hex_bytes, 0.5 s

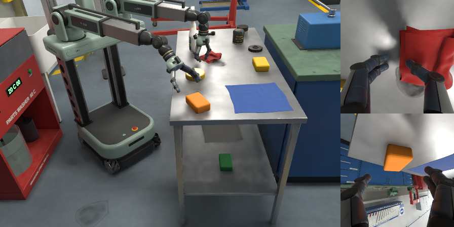R 42 658 1184, 51 67 -54, 73 0 68, 116, tips 0 -67 145, 12 66 147, -12 66 147. L 151 731 1628, -4 100 -3, 83 5 55, 36, tips 0 27 146, 12 -26 146, -12 -26 146. Camera 1553, -4 57 82, 100 6 0

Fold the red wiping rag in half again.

80080180080080080014B8008008008008008008008008008098565C2800800800AA780081A8058007DB8018007DE7F7
